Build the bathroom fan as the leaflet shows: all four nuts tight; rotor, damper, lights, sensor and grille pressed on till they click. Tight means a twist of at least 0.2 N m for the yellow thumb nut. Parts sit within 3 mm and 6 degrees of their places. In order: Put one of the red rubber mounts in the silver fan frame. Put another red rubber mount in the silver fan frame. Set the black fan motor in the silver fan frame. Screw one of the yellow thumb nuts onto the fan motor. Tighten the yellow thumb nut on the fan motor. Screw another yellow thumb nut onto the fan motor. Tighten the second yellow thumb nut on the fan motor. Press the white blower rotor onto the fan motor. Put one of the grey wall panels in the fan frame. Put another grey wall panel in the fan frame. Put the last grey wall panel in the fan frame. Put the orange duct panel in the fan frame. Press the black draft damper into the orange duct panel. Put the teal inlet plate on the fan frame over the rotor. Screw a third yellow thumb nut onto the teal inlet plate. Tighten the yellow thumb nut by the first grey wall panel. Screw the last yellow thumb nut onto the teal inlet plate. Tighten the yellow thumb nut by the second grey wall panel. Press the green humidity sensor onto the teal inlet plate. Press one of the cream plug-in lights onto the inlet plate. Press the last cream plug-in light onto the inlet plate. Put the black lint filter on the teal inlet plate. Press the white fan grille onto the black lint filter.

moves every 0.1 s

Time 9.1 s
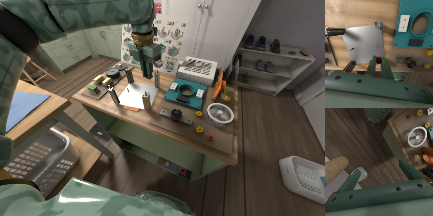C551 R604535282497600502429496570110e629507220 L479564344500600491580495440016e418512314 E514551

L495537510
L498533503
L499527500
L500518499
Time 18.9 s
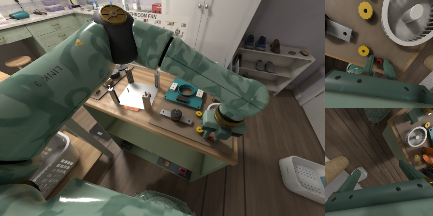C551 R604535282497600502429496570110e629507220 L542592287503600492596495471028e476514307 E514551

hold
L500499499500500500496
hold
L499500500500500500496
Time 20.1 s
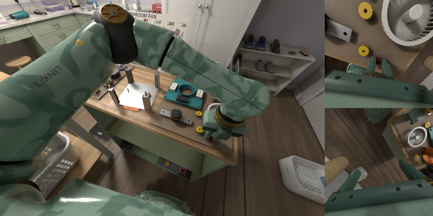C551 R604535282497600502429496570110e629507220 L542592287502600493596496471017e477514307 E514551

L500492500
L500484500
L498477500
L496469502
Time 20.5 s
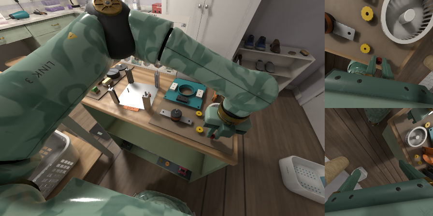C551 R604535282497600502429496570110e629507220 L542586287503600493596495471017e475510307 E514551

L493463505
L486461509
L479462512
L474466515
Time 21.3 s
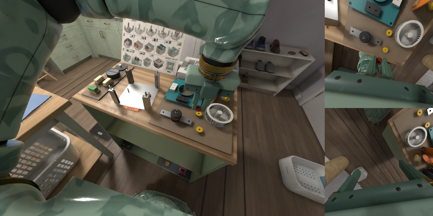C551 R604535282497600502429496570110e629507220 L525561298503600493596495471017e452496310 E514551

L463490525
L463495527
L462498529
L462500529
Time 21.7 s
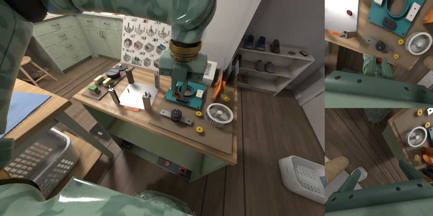C551 R604536282497600502429496570110e629508220 L507557311503600493596495471017e436497311 E514551

L462500529
L462501530
L461501530
L462500528
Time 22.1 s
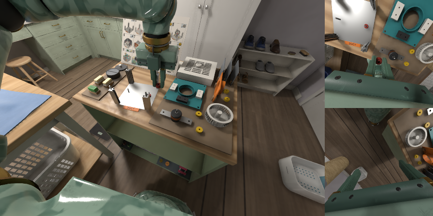C551 R604536282497600502429496570110e629508220 L491558324503600493596495471017e421501311 E514551

L462500527
L463500527
L464499528
L464499528
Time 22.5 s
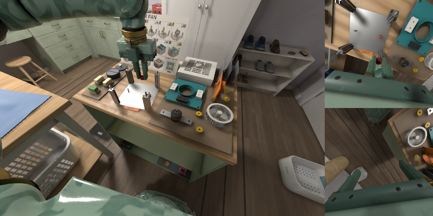C551 R604536282497600502429496570110e629508220 L475558335503600493596495471017e411505309 E514551

L463500527
L463502527
L463505527
L467514524
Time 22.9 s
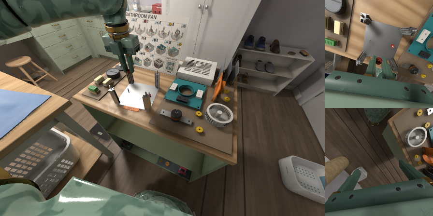C551 R604536282497600502429496570110e629508220 L460559347503600492596495471017e403510308 E514551

L473525520
L483534513
L491536507
L497533502
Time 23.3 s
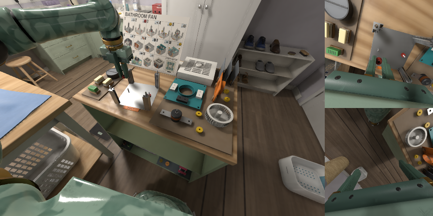C551 R604536282497600502429496570110e629508220 L452572353502600492596495471017e400518308 E514551

L500526500
L501517499
L500509500
L500504499
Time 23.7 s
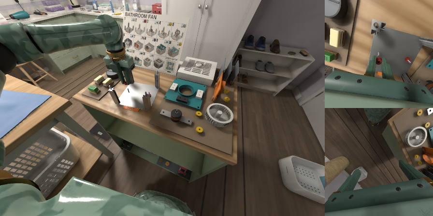C551 R604536282497600502429496570110e629508220 L452580353502600493596496471017e400522309 E514551

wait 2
L500499500
hold
L500502500
L500504499
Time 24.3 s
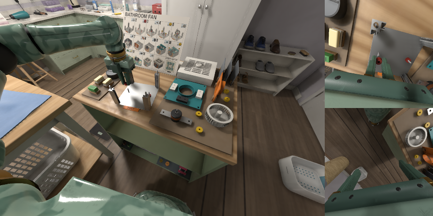C551 R604536282497600502429496570110e629508220 L452581354503600493596495471017e400522309 E514551

L500506499
L500507499
L500508499
L500508499
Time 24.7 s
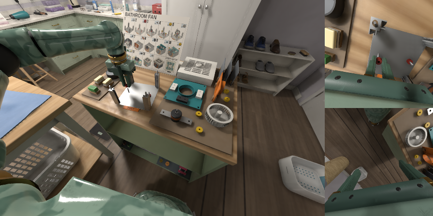C551 R604536282497600502429496570110e629508220 L452584353503600493596495471017e399524309 E514551

L500508499
L500507500
L500507500
L500506500
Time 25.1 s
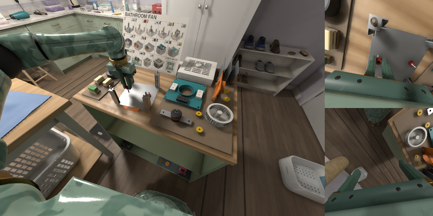C551 R604536282497600502429496570110e629508220 L452587353503600493596495471017e400525309 E514551

hold
hold
hold
L500502499
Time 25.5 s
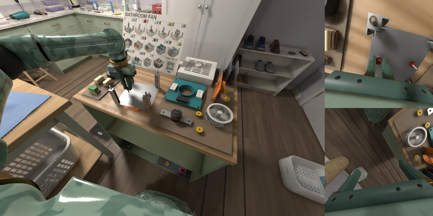C551 R604536282497600502429496570110e629508220 L452588353503600493596495471017e400526309 E514551

L500504499
L500506499
L500507500
L500507500
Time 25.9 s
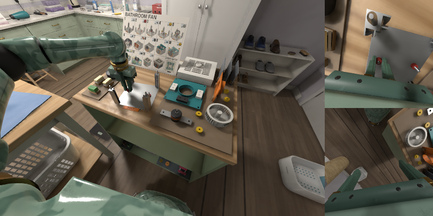C551 R604536282497600502429496570110e629508220 L452591353503600493596495471017e400527309 E514551

L500507500
L500506499
L500505499
L500503500
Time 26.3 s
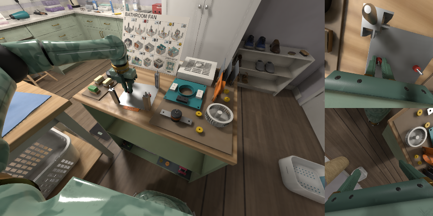C551 R604536282497600502429496570110e629508220 L452593353502600493596496471017e400528309 E514551

hold
hold
hold
L500499499500500500514
L500499499500500500513
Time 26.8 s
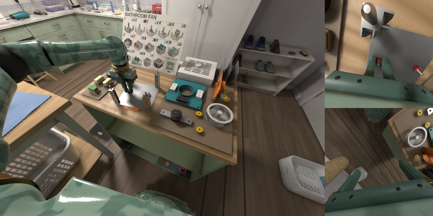C551 R604536282497600502429496570110e629508220 L452594353503600493596495471030e400529310 E514551

hold
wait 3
L500496500
L500492500
L500485500
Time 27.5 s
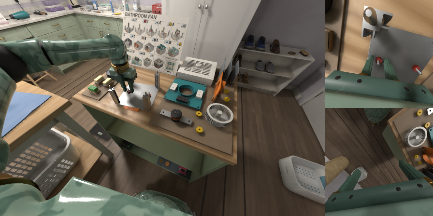C551 R604536282497600502429496570110e629508220 L452592353503600493596495471030e400528309 E514551

L500478500
L500468500
L500461500
L500456499
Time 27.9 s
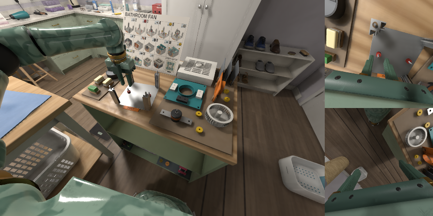C551 R604536282497600502429496570110e629508220 L452580354503600493596495471030e400522309 E514551

L501455498
L504455496
L509458493500501500506
L521471486500502500500
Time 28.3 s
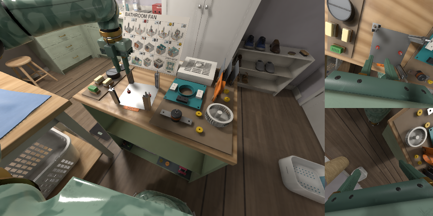C551 R604536282497600502429496570110e629508220 L454561352503600493595495471036e401513308 E514551

L532485479499503500504
L536495474499503500500
L537499473500503500504
L537501472500503500500
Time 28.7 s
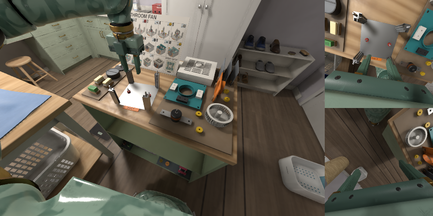C551 R604536282497600502429496570110e629507220 L466557344502600493594495467044e407508309 E514551

L537500473500503500505
L537499473500503500500
L538498473500503500504
L538498473499503499500
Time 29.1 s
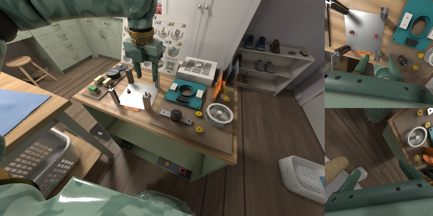C551 R604536282497600502429496570110e629507220 L484557331501600493593496462053e417504311 E514551

L539498473499503499504
L538499472500503499500
L537501472500504500505
L535508474500504500500
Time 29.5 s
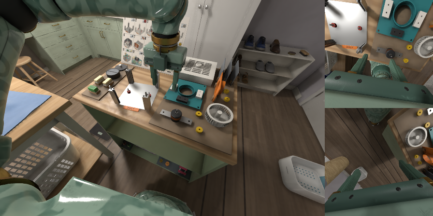C551 R604536282497600502429496570110e629507220 L498557321501600493591496459062e430501313 E514551

L532517477500503499500
L523528483500502499500
L514533489
L507532495
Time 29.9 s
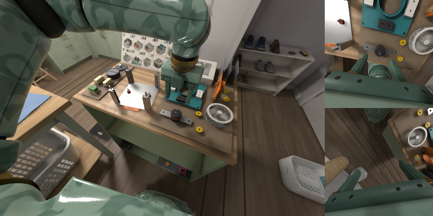C551 R604536282497600502429496570110e629508220 L510568312501600493589496455062e440505315 E514551

L502526498
L500518499
L499511499
L500505499
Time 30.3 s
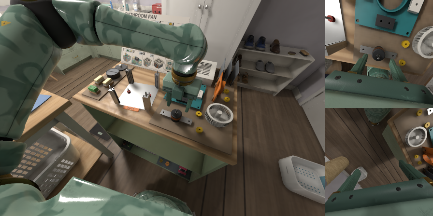C551 R604536282497600502429496570110e629508220 L511576312501600493589496455062e441510316 E514551

hold
hold
hold
L499503500
L499507500
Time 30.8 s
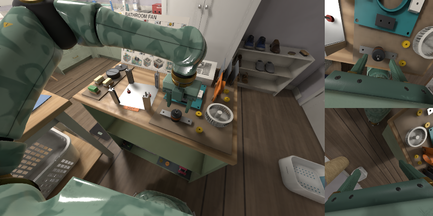C551 R604536282497600502429496570110e629508220 L511577312501600493589495455062e441511317 E514551

L499513499
L499517499
L499520499
L500520500
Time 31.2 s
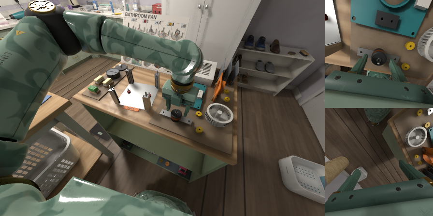C551 R604536282497600502429496570110e629508220 L510584312501600493589496455062e441515318 E514551

L500516500
L500510500
L500505499
Le499505501
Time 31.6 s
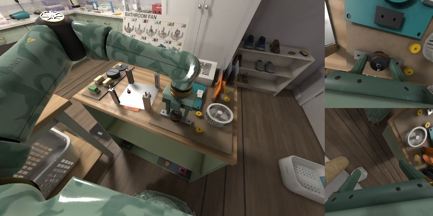C551 R604536282497600502429496570110e629508220 L511589312501600493589495455062e442518318 E514551

hold
hold
L499499500500500500492
hold
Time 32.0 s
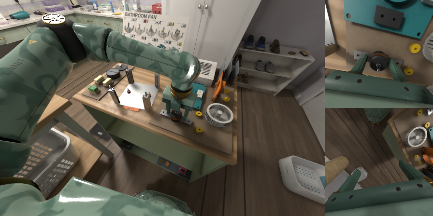C551 R604536282497600502429496570110e629508220 L511589312501600493589495455060e442519319 E514551

hold
L500500499500500500492
hold
L500500499500500500492
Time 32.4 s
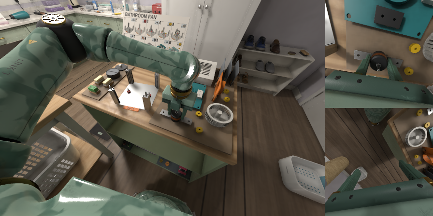C551 R604536282497600502429496570110e629508220 L511589312501600493589495455046e442519319 E514551

hold
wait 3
L500496499
L499492499
L499484500
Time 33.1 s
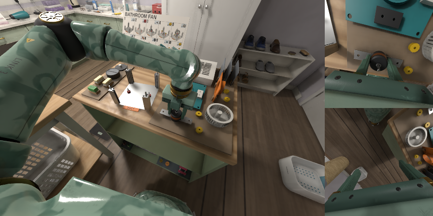C551 R604536282497600502429496570110e629507220 L510588312501600492589495455045e441518318 E514551

L499476499
L500466499
L500459499
L500456499
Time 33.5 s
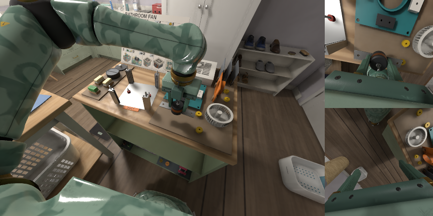C551 R604536282497600502429496570110e629507220 L510573311502600493589495455045e440510316 E514551

L500454499
L498453501
L494455504
L485463511500499500500
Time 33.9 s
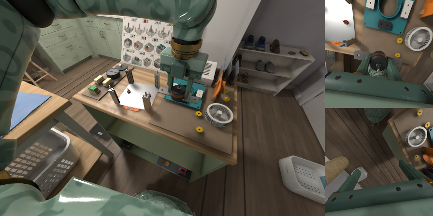C551 R604536282497600502429496570110e629508220 L509555313502600493589495455045e439499312 E514551

R499499499 L477472519500497500500
L470484526500496500500
L466493530500496500500
L465498531500497500500
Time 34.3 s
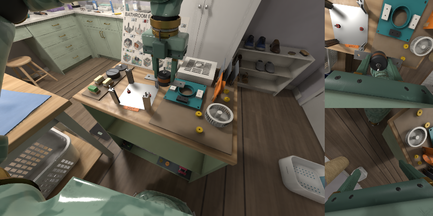C551 R604535282497600502429496570110e629508220 L496550324502600492592495460045e428497311 E514551

L466499531500497501500
L466500529500496501500
L466500528501496500500
L465500529501496500500
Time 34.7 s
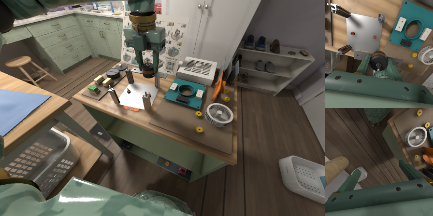C551 R604535282497600502429496570110e629508220 L484550335502600492593495464045e418501310 E514551

L465500529500496500500
L467505527500496501500
L470513525500496501500
L477525518
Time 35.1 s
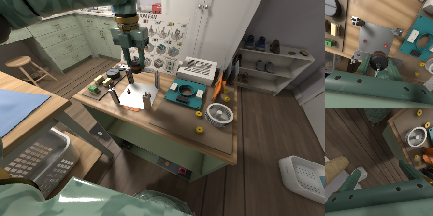C551 R604535282497600502429496570110e629508220 L469554348502600492595495470045e412505310 E514551

L485534512
L494538505501500500500
L498538501
L500531498
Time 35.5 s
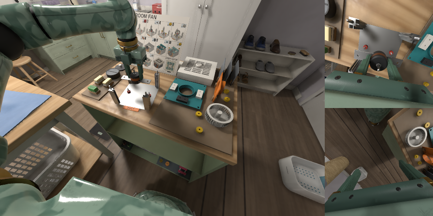C551 R604535282497600502429496570110e629507220 L466571350502600493595496470045e409515312 E514551

L500524498
L500515498
L500508498
L500502498
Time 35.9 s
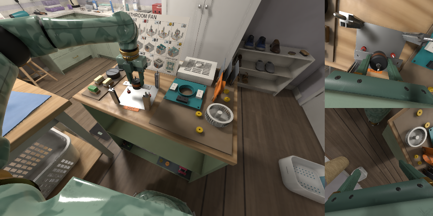C551 R604535282497600502429496570110e629507220 L466577349502600493595496470045e408519312 E514551

hold
hold
L500501500
L499503500
L499506500
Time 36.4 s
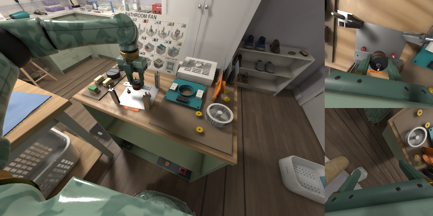C551 R604535282497600502429496570110e629507220 L466578350502600493595496470045e408520312 E514551

L499507500
L500507499
L500507499
L500507499
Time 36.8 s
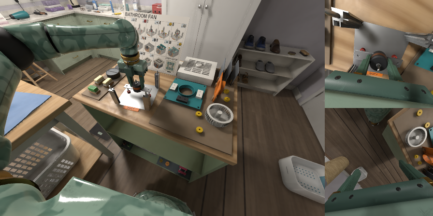C551 R604535282497600502429496570110e629507220 L466582350502600493595496470045e408522313 E514551

L499507499
L500506499
L500505500
L500502500
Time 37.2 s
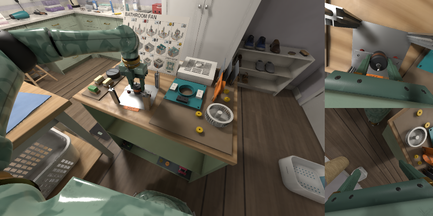C551 R604535282497600502429496570110e629507220 L466586350502600493595496470045e408523313 E514551

hold
hold
L500501499
L500503499
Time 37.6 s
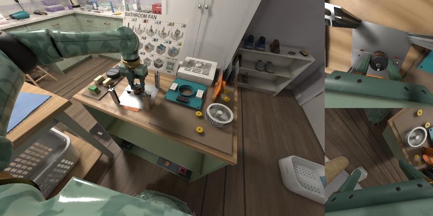C551 R604535282497600502429496570110e629507220 L466587350502600493595496470045e408524313 E514551

L500506499
L500506500
L500506500
L500504499
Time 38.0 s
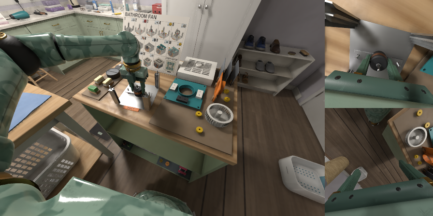C551 R604535282497600502429496570110e629507220 L466589350502600493595496470045e408526313 E514551

L500502499
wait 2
L500501499
L500500499500500500515
hold
